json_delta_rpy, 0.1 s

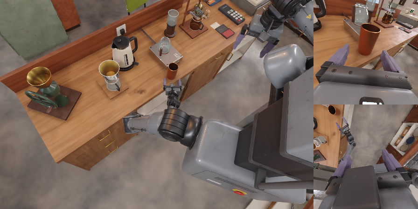R 384 77 682, 0 0 -100, 0 -100 0, 94. L 523 339 86, 91 31 -26, 33 -94 3, 94. Base. Camera -209 278 1206, 42 8 -90, 34 -94 8

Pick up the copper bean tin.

{"left": {"position": {"x": 0.4, "y": -2.5, "z": 1.0}}}
